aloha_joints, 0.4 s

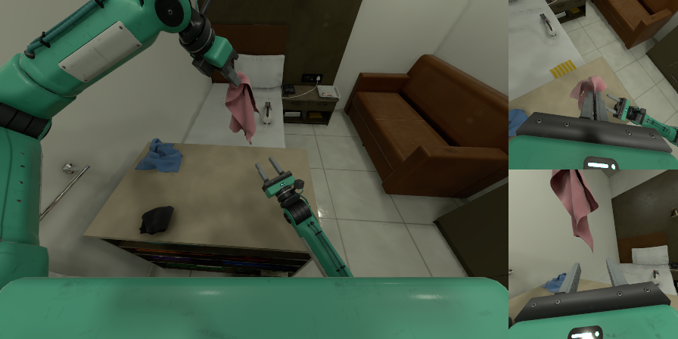R joints -2 12 -27 115 4 -2 7, 558 -40 1031, 83 50 26, 52 -86 0, 50. L joints 97 35 -69 106 85 -79 29, 607 53 1309, 44 -43 -79, -69 -72 1, 3. Torso joints 718. Base. Head 0 50. Camera 132 1 1504, 64 0 -77, 0 -100 0
[1.699, 0.614, -1.198, 1.854, 1.483, -1.382, 0.509, 0.03, -0.033, 0.217, -0.475, 2.013, 0.064, -0.040, 0.119, 0.45, 0.718, 0.000, 0.000, 0.000, 0.000, 0.872]

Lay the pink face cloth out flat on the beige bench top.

[1.698, 0.615, -1.197, 1.853, 1.484, -1.381, 0.506, 0.00, -0.009, 0.180, -0.479, 1.941, 0.053, 0.061, 0.107, 0.43, 0.718, 0.000, 0.000, 0.000, 0.000, 0.871]
